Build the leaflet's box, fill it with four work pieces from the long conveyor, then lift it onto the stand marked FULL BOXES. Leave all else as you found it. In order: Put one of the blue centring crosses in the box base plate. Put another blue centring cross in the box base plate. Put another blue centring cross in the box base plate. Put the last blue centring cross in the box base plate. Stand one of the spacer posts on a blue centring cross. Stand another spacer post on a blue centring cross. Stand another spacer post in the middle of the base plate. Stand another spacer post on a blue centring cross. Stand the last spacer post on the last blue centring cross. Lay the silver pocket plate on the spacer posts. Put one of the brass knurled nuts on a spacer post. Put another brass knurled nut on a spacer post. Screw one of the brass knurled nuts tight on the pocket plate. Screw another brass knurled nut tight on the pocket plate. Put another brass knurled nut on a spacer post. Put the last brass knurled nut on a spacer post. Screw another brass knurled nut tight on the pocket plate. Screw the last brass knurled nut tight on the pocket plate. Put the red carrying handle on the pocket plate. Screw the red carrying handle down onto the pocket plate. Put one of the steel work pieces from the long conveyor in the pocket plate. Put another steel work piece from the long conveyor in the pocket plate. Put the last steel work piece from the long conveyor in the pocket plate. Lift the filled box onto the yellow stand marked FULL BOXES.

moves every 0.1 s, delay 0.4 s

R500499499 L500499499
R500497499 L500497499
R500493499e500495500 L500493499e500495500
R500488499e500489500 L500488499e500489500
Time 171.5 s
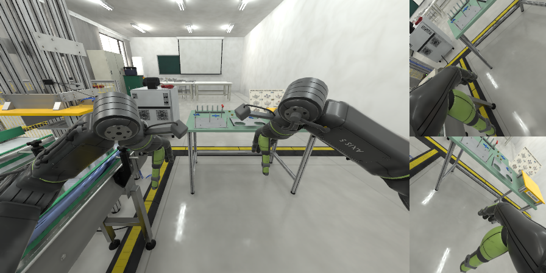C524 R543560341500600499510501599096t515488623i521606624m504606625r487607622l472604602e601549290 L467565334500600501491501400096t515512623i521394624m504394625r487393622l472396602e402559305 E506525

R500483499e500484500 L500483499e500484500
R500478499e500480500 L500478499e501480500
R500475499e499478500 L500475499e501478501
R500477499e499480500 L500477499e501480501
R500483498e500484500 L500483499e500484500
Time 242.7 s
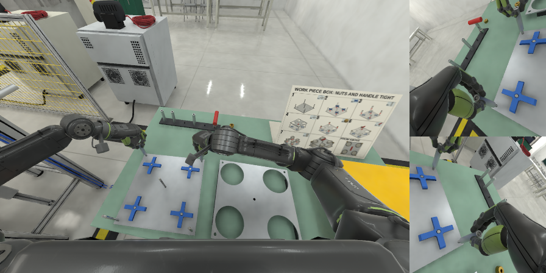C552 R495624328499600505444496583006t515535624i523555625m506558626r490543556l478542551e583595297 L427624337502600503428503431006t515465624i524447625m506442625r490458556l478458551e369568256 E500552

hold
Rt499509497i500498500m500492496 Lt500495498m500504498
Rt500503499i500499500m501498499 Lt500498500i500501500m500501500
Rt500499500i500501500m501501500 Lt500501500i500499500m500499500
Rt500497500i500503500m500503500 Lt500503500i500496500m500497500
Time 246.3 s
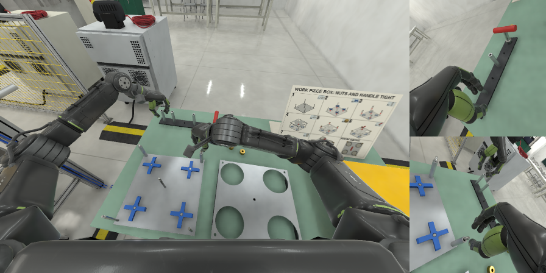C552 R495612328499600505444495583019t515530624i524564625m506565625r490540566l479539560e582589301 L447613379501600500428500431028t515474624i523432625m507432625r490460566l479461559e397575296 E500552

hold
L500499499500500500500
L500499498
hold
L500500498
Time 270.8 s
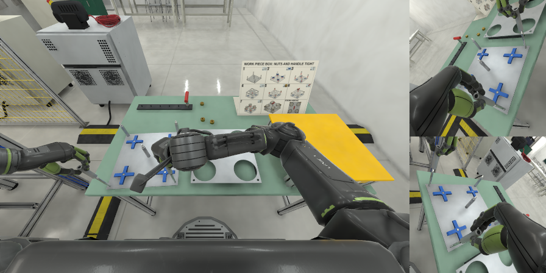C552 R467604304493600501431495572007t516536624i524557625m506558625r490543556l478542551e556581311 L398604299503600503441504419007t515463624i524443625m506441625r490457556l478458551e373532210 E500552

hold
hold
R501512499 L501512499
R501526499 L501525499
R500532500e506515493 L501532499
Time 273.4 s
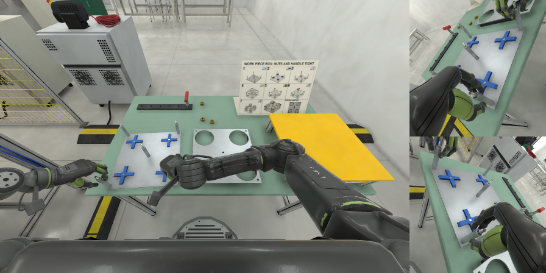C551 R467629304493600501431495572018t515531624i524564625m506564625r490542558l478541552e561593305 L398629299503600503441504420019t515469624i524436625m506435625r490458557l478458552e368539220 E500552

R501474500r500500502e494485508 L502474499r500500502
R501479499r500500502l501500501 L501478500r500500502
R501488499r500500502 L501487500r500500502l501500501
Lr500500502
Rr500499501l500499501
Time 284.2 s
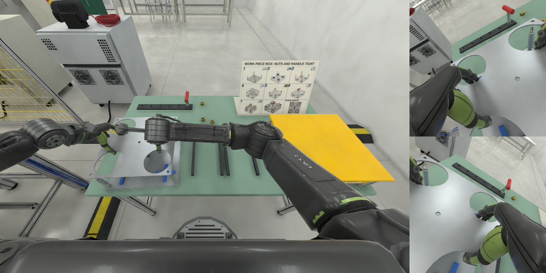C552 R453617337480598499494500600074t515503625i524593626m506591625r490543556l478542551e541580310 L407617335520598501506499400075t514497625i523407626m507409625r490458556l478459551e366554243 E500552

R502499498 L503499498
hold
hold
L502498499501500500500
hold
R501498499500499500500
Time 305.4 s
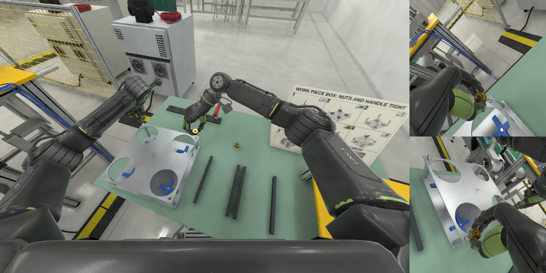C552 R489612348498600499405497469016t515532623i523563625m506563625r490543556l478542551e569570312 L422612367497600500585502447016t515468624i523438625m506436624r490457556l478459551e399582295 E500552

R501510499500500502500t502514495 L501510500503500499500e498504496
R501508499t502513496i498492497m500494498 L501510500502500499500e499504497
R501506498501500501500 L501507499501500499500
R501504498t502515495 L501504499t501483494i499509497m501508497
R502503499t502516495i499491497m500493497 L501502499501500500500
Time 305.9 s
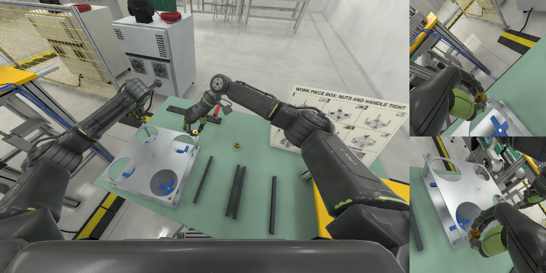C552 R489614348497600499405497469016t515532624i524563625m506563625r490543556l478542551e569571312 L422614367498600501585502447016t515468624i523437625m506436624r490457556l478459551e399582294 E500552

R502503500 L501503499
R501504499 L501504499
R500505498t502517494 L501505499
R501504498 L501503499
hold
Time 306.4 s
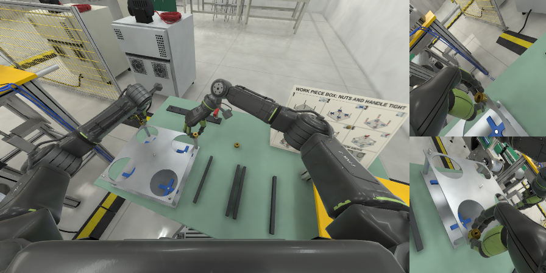C552 R489617348496600500405496469016t515532624i523563625m506563625r490543556l478542551e570573311 L422618368499600504585503447016t515468624i524437625m507436625r490457556l478459551e398584293 E500552

Ri498490497m500492497
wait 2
R501500498499517500500 L501500499500519500500
R501500498499535500500e528498493 L501500499500538500500
R501500498500540499500 L500500498501545500500t504482494
R501500498500538499500 L500500499501546500500
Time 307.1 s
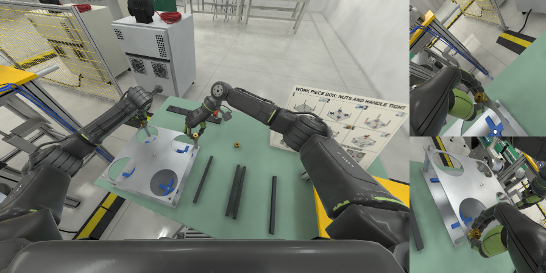C552 R489620349496600500405496469016t515532624i523563625m506564625r490543556l478542551e570575311 L422620368499600504585503447016t514468624i524438625m507436625r490457556l478459551e398585292 E500552

R500499498500537500500 L500500499501546500500
R500499498500536500500 L500500499501545500500e479485481
R500499499500537500500t505516495 L500500499501543500500
R500499499500538500500 L500500499501540500500
R500499499500541500500 L500500500501538500500
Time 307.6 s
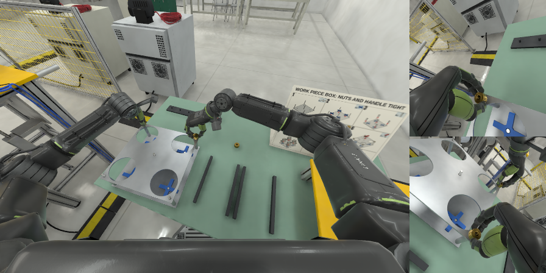C552 R489620349497600501402497522016t513532623i523562625m506564625r490543556l478542551e580573309 L422620368501600504539503408016t515468624i524438625m507437624r490457556l478459551e386582282 E500552

R500498499500545500500 L501500500501538500500
R500498499500546500500 L501500500501537500500
R499498499500547499500e460507507 L500500500501538500500t499482494m499506497
R499498499500547499500 L500499500501540500500
R499498499500544499500t503512497i498492498m500494498 L501499500501539500500t499487496i499507498m500505498
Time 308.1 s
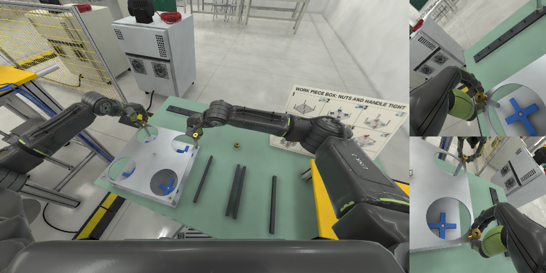C552 R489620348498600501440498580016t515532623i523563625m506564625r490543556l478542551e579574309 L422620368502600503464503407016t517468624i524438625m507437624r490457556l478459551e379575276 E500552

R500498499500528499500t501504499i499497499m500498499 L501499500501525500500t500496499i499502500m501502500
R500498498500511499500t500499500i500501500m500501500 Lt500501500i500499500m501499500
Rt500497500i500503500m500503500 L502499499500502500500t499503500i500497500m500497500
Rt501497500i500504500m500503500 Lt499503500m500496500
Li500498500
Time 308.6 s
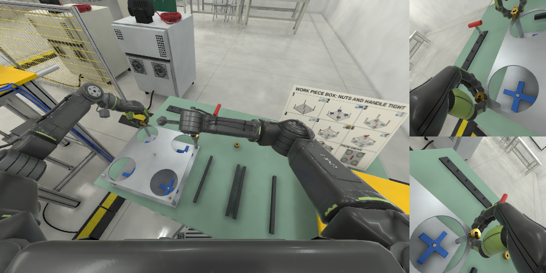C552 R488620348500600501520499598016t515532624i523563625m506563625r490543556l478542551e559580311 L422620368503600502412504453016t518468624i524437625m506437624r490457556l478459551e386576285 E500552

Lm500499500
Rt500499500 Lt499501500r500501502l500501501
Rt500498500r500500503l500498504 Lt498502500i500499500m500499500r500502506l501503503
Lm500499501r500501504l501502505
Rt500499500r500500503 Li500499500r500501503l500501503
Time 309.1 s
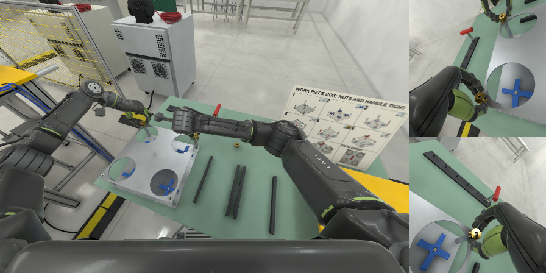C552 R488620348501600501529499596025t515528624i523568625m506568625r490543556l478542551e556580311 L422620368504600502408504461024t518472624i524434625m507433624r490457556l478459551e388576287 E500552

Rl501500501 Lt499501500i500499500r500501505l500500502
Rr500499501 Ll500500502
R501499499500496500500 L501499499500497500500r500500504
R501499499500478501500r500499501e522493501 L500499499500480501500l500500502
R502499499500458501500 L501499499499463501500
R504499499501449501500r500499501l500500501 L502498498500458500500l500500502
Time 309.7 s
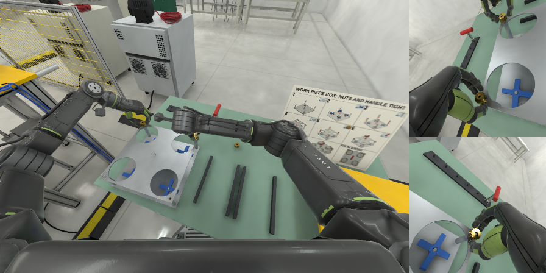C552 R488620348501600501529499596026t515527624i523568625m506568625r490542559l478540554e556580311 L422620368504600502408504461027t516474624i524432625m507432625r490460562l478461555e388576287 E500552

R503499499501449501500t500499500r500500502l500500502 L503498498500460500500
R503499500500450501500r500500503l500500503e534486495 L502498498500460499500
R502499500500451501500i500501500r500500503l500500502 L502499499499460499500
R502499500500455501500l500500502 L501499499499460500500
R501499500500459501500m500501500r500500502 L502499499499458500500
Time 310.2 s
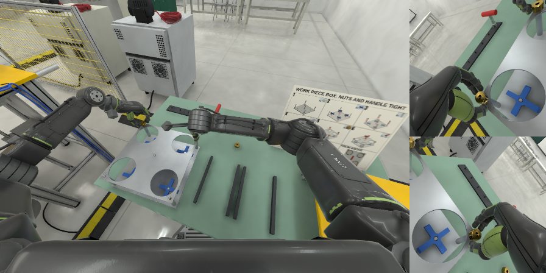C552 R489620348500600501478499598026t515527624i523568625m506568625r490541560l479540555e570577310 L422620368502600502434503425028t515474624i524432625m507432625r490460566l478461558e382576279 E500552

R501498501500461501500e497493503 L502498500499456500500
R501498501500462501500 L501498500499454500500
R501498500500460500500t500503501i500495500m500495500r500499501l501499501 L501498500499452500500t500496500i500504500m499505500
R501499500500457500500 L501498499499450500500e532509531
R500498500500469501500t500504500i500495500m500495500 L501498499499466500500i500504500m500505500
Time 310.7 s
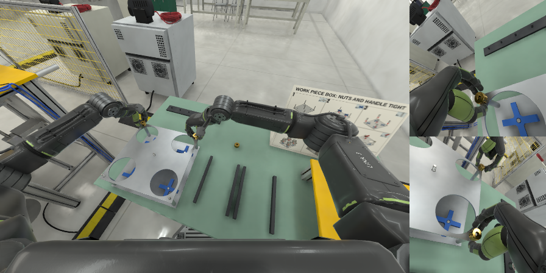C552 R489620348499600500409499541028t515526624i523569625m506568625r490541565l478540558e581570309 L422620368501600502511502401028t515474624i524432625m507432625r490460566l478461559e383578279 E500552

R500499499500503500500t500502500i500499500m500499500 L501499498499503501500t500499500i499500500m500501500
R501499498500532499500t501508498i500496499m500497499r500500499l500500499 L501499498499535501500t501488497i499504499m500506498r500500498l501500499
R502498497500541500500t502515495i499493497m500494497r500500497l500500497 L501498496500547501500t502479493i499509497m499509495r500500497l501499497
R501498498500539501500t503517494i499491497m500493496 L501498497500548500500t502475491i499511496m500512494
R500498498500540501500t503515495r500500497l501501497e508508495 L501498499500548500500t500479492r500500497l501500497
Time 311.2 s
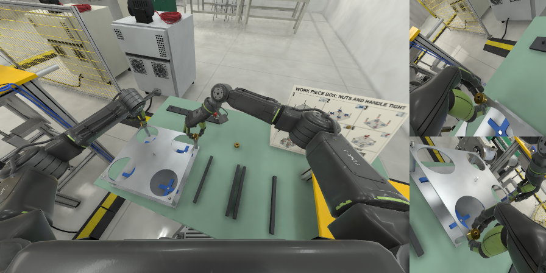C552 R488620349498600500402498481021t515528625i523564626m506564625r490540566l479539559e572571311 L422620368501600503574501432021t515472624i524436625m506436626r490460566l478461559e393582289 E500552

R500498499500542500500t503517495i499490498m500491497r500500497e498517496 L501497499501547500500t499480493i498511497m500513495r500500497l500500498
R499497499500545500500t504518494i498490497r500500497l501501498 L501497498501545500500t499480493i498510497l500500498
R499497499500549500500r500500497l500500498 L500497499501543500500t499481493i498509497m499512495r500500497l500500498
R499497499501551500500 L500497499501541500500t500483494i498508497m500511495l500499498
R499497499501553500500t503513496i499494498m500494497l500500499 L500497499501541500500t499488496i499506498m500508497
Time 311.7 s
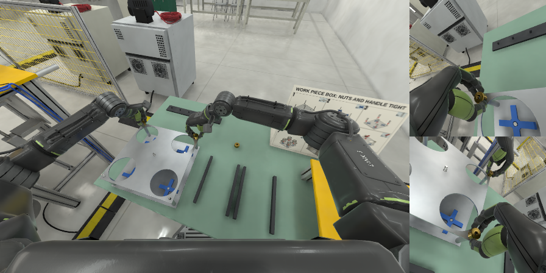C552 R489620348499600499411499545017t514531624i524563625m506563624r490540563l479539556e581571309 L422620368500600501506501400016t517468623i524438624m506437625r490460563l479460556e382577278 E500552

R499497499500554500500t501505499i500498499m500498499r500500501 L500497499500544500500t500496499i500502500m500503499r500500501l500500501
R499497499500547500500t500499500i500501500m500501500l500500501 L500497500500540500500t500501500i500499500m500499500
R500497500501510499500t500497500i500503500m500503500 L501497499500509500500t500503500i500497500m500497500
R501497500501470499500t501497500i500505500m500504500 L502498499500474500500t499503500i500496500m500496500
R503499498500451499500i500504500e541488497 L502498497500459500500t499502500e482494479
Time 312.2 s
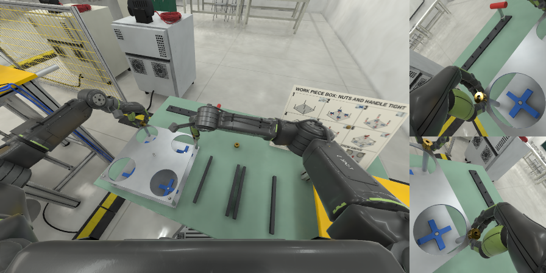C552 R489621348498600499480500598017t514530624i524562625m506562625r491540559l479540553e570579310 L422620367500600502432501426016t516468624i523437625m506437625r491460559l479460553e381575279 E500552

R503499498500447500500 L503498498500458500500
R502499499501448500500i500501500m500502500r500500502l500500502 L502499499500459499500t499502500m500498500r500500502l500500502
R501500501501451500500t500499500i500501500l500499503 L502500500500460499500l501501503
R501500500500454501500r500500502l500499504 L501500500500459499500t499502500i500499500
R501499500500457501500t501499500r500500502 L501499500500456500500r500500502l500501502
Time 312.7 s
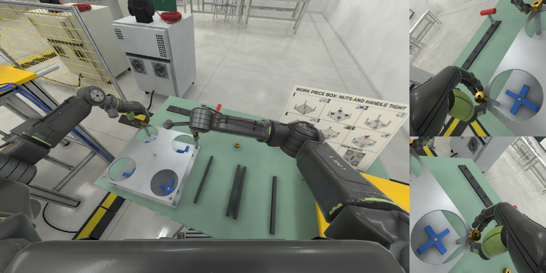C552 R489620348498600499478500598026t514526624i524567625m506567625r491540560l479540554e571579310 L422620367500600501434501425024t516472624i524433625m506433625r491460560l479460554e382574279 E500552

R501498500501459501500r500500502 L502498500500453500500l500500502
R501498499500460501500t501502500i500499500m500498500r499500503l501500501 L502498500500451500500t500499501i500502501m500503500r499500504l500500502
R501499499500458501500t500504500i500496500m500495500 L501499500499450500500t500497501i500504501m500505500
R501499499500456501500 L500498500499450500500t500496500i500505500m500505500l500500501e533509531
R500499499500478501500t500504500i500496500m500495500 L501498499499476500500t500494500i500505500m500505500
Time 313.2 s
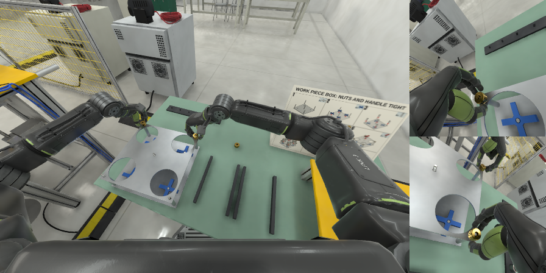C552 R489620348499600499411500545028t514525624i524568625m506569625r491540563l478539558e581573308 L422620368500600501506501400028t515474624i524432625m506431626r491460563l479461557e381575278 E500552

R500498499500514500500t500503500i500496500m499500500 L501499498500515501500t500495499i499504499m500502499r500500499
R501499498501537499500t500503499i500499499m500499499 L501499497500541501500t501488497i499506498m500505498r500500497l500499498
R501498497501541500500t502513496i499495498m500494497r500501498l500501498 L501499496500549501500t501482494i499508497m500507496l501500497
R501498498500541501500t504522493i498490497m500489496r500500497l500500497e514504494 L500499497500549500500t499486496i499507498m500506497r500500497l501499497
R500498499500541501500t504522492i498490497l501500497 L500498499500547500500t498489497m500507497r500500497l501499498
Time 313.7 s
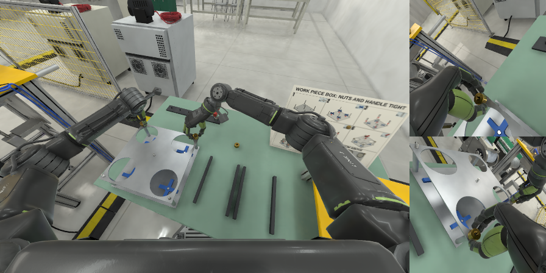C552 R488620348498600499402498481020t515529624i524565625m506563625r490540566l479539559e571574310 L422620368501600502573501432021t515472625i524437626m506436626r490460566l479461560e393580289 E500552

R500498499500541500500i498489497m499488495r500500497l501501497 L500498499501545500500r500500497l501500498
R500498500500544500500t503521493i498490497r500500497l501501498 L500498499501543500500i499506498r500500497l500500498
R500498500500547500500t503519494i499491497m499489496l500500498 L499498499501540500500t499490497i499505498m500506498r500500497l500500498
R500498500500551500500t503518494m500491496r500501497l500500498 L499498500501541500500r500499497l500500498
R500498500500553500500t502512497i499495499m500494498r500500498 L499498500501542500500t499494498i499504499m500504498r500500499
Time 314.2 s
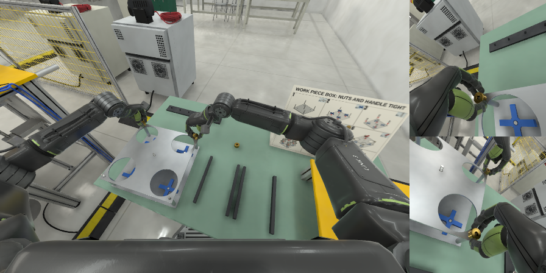C552 R489620348498600499414499550017t515531624i524563625m507563625r490540563l479539557e581575308 L422620368500600501500501400017t517469624i524438625m506436625r490460562l479460556e381576278 E500552

R500497500500554500500t500503500i499499500m500499500r500500501l500500501 L499498500500544500500t500499500i500501500m500501500r500500501l500500501
R500497500500547499500t500499500i499502500m500502500e455506504 L500497500500541500500t500502500i500499500m500498500
R500498499500528499500t500498500i500504500m500504500 L501497500501525499500t499504500i500497500m500496500
Rt501497499i500505500m500504499 Lt499505500i500497500m500495500
Ri500503500 Lm500498500
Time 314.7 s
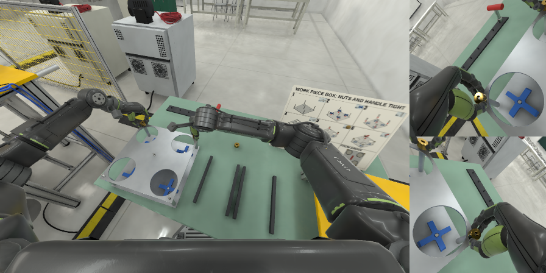C552 R488621348497600499494500600017t515530624i524562625m506563625r490540559l479540553e564582310 L422620367499600501424500435018t517469624i524438625m506436625r490460559l479460553e384575282 E500552

Rr500500501l501500501 Li500497500r500500501
Rt500499500i500501500r500500502l500500502 Lr500500502l501501502
Rm500501501r500501503 Lr500499503l501501504
R501499500500484500500t500499501r500501503l500500502 L501499499499486500500r500499503e493498492
R501499500500463500500r500500502 L501499499499467500500t499500500m501500500r500499503
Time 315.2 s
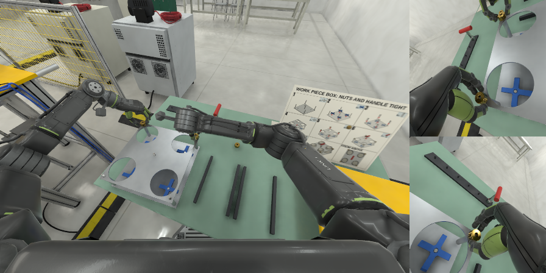C552 R488620348498600500528501596025t515527624i523567625m506567625r490540561l478540555e558582310 L422620367501600502408501460027t516474624i524434626m506431625r490460560l478460554e387575286 E500552

R502499498500451500500r500500502l500500502 L501499498500458500500r500500502l500500502
R503499498500448500500i500501500 L503498498500458499500r500500502
R502499499500449501500r500500501e534488496 L503499498500460499500r500501501
R501500500500451501500l501499501 L502499499500461499500
R501500500500454501500 L501499500499459499500
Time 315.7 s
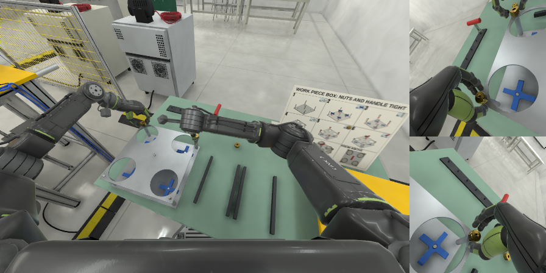C552 R489620348498600499503501600028t515525624i523568625m506569625r490541564l478540558e564581309 L422620367500600501420500440028t516475624i524431626m506432625r490459564l479461558e384574282 E500552

R502498500500456501500 L501499500499456500500
R502498499500458501500 L502499500500454500500e513507515
R502498500500459502500 L501499500500452500500
R501499500500458502500t500506500i500496501m500495500 L501498500499450500500t500495500i499506500m500505500
R501500499500456501500 L501499500499449500500
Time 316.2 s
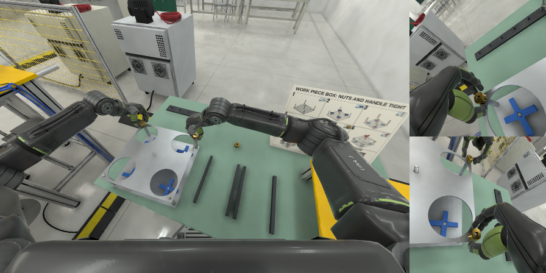C552 R489620348500600498418501557029t515525625i523569625m506569625r490540566l479539560e580574308 L422620368501600501492501400028t515475624i524431626m507432625r490460566l479461560e380574278 E500552

R500498499500465501500t500506500i500495500m500495500 L502498500499461501500i500506500m500505500
R500498499500499500500t500502499i500498499m500499499 L501499498499499501500t500499500i500502500m500501500e502498503
R501499498501531499500t501506498i500496499m500497499r500500499l500500499 L501499497500534501500t501490497i499505498m499505498r500500499l500500499e478490482
R502499497501543499500t501511496i499495498m500496498r500500497l501500497 L501498496500548500500t501483494i499508497m499508496r500500497l501500497
R501498497500542500500t502514496i499493498m500493498e519503493 L501499496500550500500t500483494
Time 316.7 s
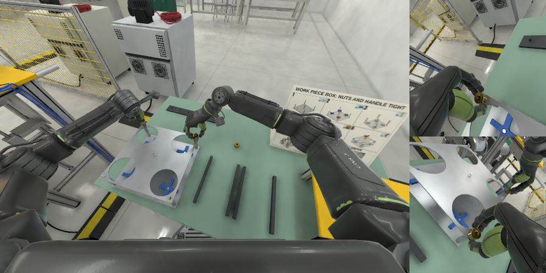C552 R489620349499600499401499483020t515530625i523566626m506565626r490540566l479539560e570575311 L422620368501600502572500431021t515471624i523436626m507435626r490460566l479461560e393580290 E500552

R500498498500541500500t503516495i499491497m500492496r500500497l501500497e509510494 L500498498501549500500t499485495i499509497m500510496r500500497l501499497
R500498499500542500500t504517494i499490497m500491496r500500497l500500497 L500498498501547500500t499485495r500500497l501500497
R500498499501544500500 L499498499501544500500r500500497l500500498
R500497499501546500500t504516495r500500497l500500498 L499498499501541500500r500500497l500500498
R499497499501549500500m499492497l500501498 L499497499501540500500
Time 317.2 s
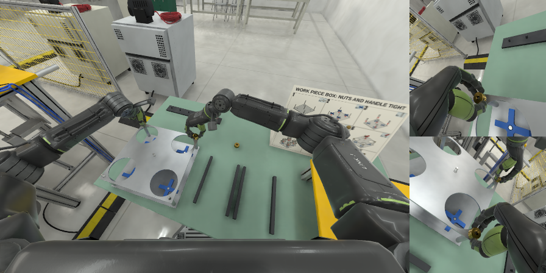C552 R489621348500600498405500530017t513532624i524565625m506564625r490540563l479539557e579574308 L423620368501600501525501403016t517468623i524439625m506436625r490460563l479461557e383576281 E500552

R499497499501551499500t503514496i498492498r500500498 L499497500501540499500t499487496i498506498m500509497r500500498l500500498
R499497500500551499500t501507498i499497499m500497499r500501500 L499498500500542499500t499494498i499503499m500504498r500500499l500500499
R499497500500552499500t500500499i500501500m501501500r500500501l500499501e453506504 L499497501501544500500t500501500i500499500m500499500r500500501l500500501
R500497500501522499500t500498500i501503500m501503500 L501497501501519500500t500502500i500498500m500497500
R500497500501480500500t501498500i501505500m500504500 L502498500500482499500t499503500i500497500m500496500
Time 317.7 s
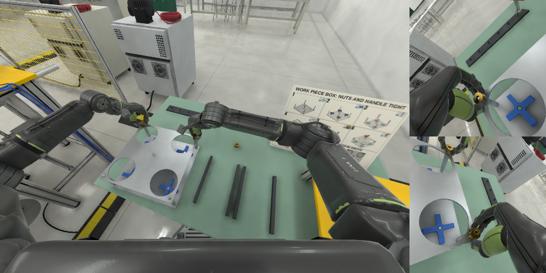C552 R489621348499600498458501591016t514532624i524564625m507562624r490540559l479539554e574580308 L422620367500600501447501415016t516468623i524440625m506436625r491460559l479461554e379572277 E500552

R502498499501455500500t501499500i500503500 L502498499500462500500t499502500m500497500
R503498499501449500500i500501500m500502500 L503497498500460500500m500499500
R502499499500449501500t500499500r500500501l500500501e534488496 L503498499500460499500i500498500
R501500500500451501500t501498500m500501500r500500503l500500502 L501499500500460499500t499501500i500497500r500500503l500500502
R501499500500453501500i499501500r500501503 L501500500500459499500t499502500
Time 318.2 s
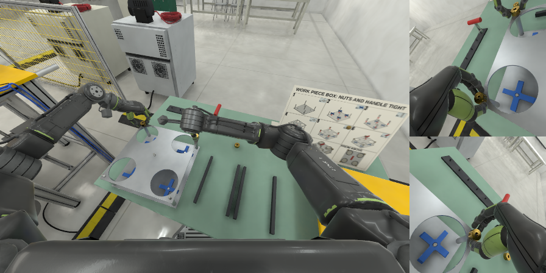C552 R489621348499600498502502600023t513528624i524567625m507565625r491540560l479539554e564582309 L422621367500600501420501439022t517471624i524436625m506433625r491460559l479461554e384574282 E500552

R501499499500456501500t501498500m500501500r499501503l501500502 L501499499499457500500i500498500r499499503e509513507
R501499500500458501500r500500502 L502499499499454500500r499499504l500500502
R502499500500458501500r500500502l500500502 L501498500500451500500
R501498499500458502500t500504500i500496500m499496500r500500502l500500503 L501498501500449500500t500497500i499504500m500505500l501500503
R500498499500456502500 L501498501499449500500r500500501
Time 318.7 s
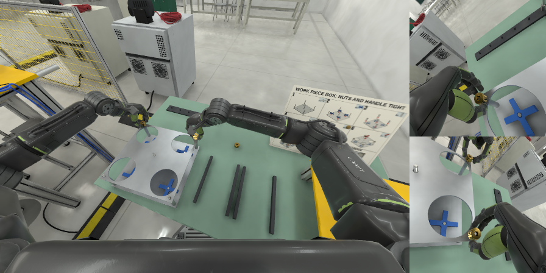C552 R489621348500600498423501563026t515527624i524568625m507568625r491540562l478539556e579576308 L422620368501600501483501402026t516473624i524433625m506432625r491460562l478461556e379573277 E500552

R500499499500465501500i500496500m500496500 L501498500499461500500i500504500m500505500e528506526
R500499499500499500500t500503500i500501500m500501500 L501499498499499501500t499498501i500504501m500499500
R501499498500531499500 L501499497499534501500t499498501m500499500
R502498497500543499500t500504499i500497499m500498499 L501498496500548501500t500501500i500501500m500501500
R501498497500542500500t502515495i499491498m500491497r500500498l500501498e518502493 L501498496501550500500t500491497i499505498m500507498r500500499l500500499e474487475
